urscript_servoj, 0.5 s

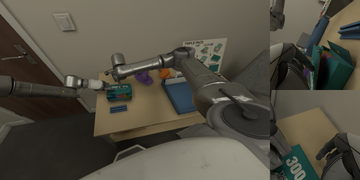R joints 70 44 -79 110 53 -74 75, 631 -76 68, -22 -5 -97, 96 17 -23, 58, tips 10 0 134, 16 102 135, 7 47 81, -11 43 71. L joints 87 44 -125 92 34 38 8, 607 9 53, 23 -52 -82, 49 79 -36, 51, tips 11 -5 134, 16 -98 135, 7 -47 80, -11 -44 71. Torso joints 674. Base. Camera 127 -28 587, 59 -23 -78, -36 -93 0
servoj([1.2213, 0.7690, -1.3717, 1.9209, 0.9267, -1.2948, 1.3052]) # right
rq_move(112) # right
set_thumb([0.010, 0.000, 0.134]) # right
set_index([0.016, 0.102, 0.135]) # right
set_middle([0.007, 0.047, 0.081]) # right
set_ring([-0.011, 0.043, 0.071]) # right
servoj([1.5212, 0.7625, -2.1801, 1.6043, 0.5949, 0.6600, 0.1446]) # left
rq_move(130) # left
set_thumb([0.011, -0.005, 0.134]) # left
set_index([0.016, -0.098, 0.135]) # left
set_middle([0.007, -0.047, 0.080]) # left
set_ring([-0.011, -0.044, 0.071]) # left
set_torso([0.674])
set_base([0.000, 0.000, 0.0000])

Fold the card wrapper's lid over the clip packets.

servoj([1.2237, 0.7354, -1.3763, 1.8539, 1.0051, -1.2966, 1.2528]) # right
set_thumb([0.010, 0.001, 0.133]) # right
set_ring([-0.011, 0.044, 0.071]) # right
servoj([1.5474, 0.7856, -2.1857, 1.6451, 0.5807, 0.6418, 0.1544]) # left
rq_move(141) # left
set_index([0.020, -0.089, 0.136]) # left
set_middle([0.007, -0.047, 0.081]) # left
set_ring([-0.011, -0.043, 0.072]) # left
set_base([0.000, 0.000, -0.0002])
